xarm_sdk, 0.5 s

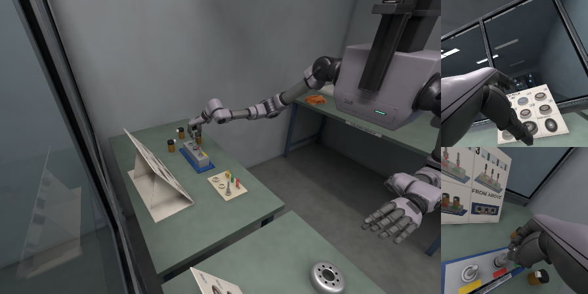R 521 -621 155, 8 -4 -100, 71 -70 9, 1, tips 15 39 124, 21 54 125, 5 55 125, -12 42 56, -28 40 51. L 411 263 280, 78 -24 -58, -62 -22 -75, 96, tips 15 12 123, 26 -105 124, 5 -106 125, -16 -106 122, -40 -102 103. Base. Camera 960 384 786, -44 -72 -54, -85 52 0
right.set_servo_cartesian([520.9, -621.1, 154.6, 175.1, -1.4, 45.3])
right.set_gripper_position(5)
right.move_thumb(15.5, 39.0, 123.8)
right.move_index(21.0, 54.1, 125.1)
right.move_middle(5.0, 54.9, 125.0)
right.move_ring(-11.7, 42.3, 55.6)
right.move_little(-27.6, 39.6, 51.1)
left.set_servo_cartesian([411.2, 262.7, 279.9, -127.4, -18.7, -93.0])
left.set_gripper_position(850)
left.move_thumb(15.0, 12.0, 123.1)
left.move_index(25.9, -105.4, 124.4)
left.move_middle(5.0, -106.2, 125.3)
left.move_ring(-16.1, -106.3, 121.7)
left.move_little(-39.7, -102.0, 103.2)
base.move(0.0, 0.0, 0.0)

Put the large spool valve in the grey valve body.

right.set_servo_cartesian([521.1, -621.2, 141.5, 174.8, -1.4, 45.3])
right.set_gripper_position(0)
right.move_thumb(15.5, 50.0, 119.8)
right.move_index(20.1, 48.2, 122.9)
right.move_middle(5.0, 48.6, 122.4)
right.move_ring(-11.7, 43.2, 55.6)
right.move_little(-27.6, 40.4, 50.3)
left.set_servo_cartesian([411.1, 262.7, 279.9, -127.4, -18.7, -93.0])
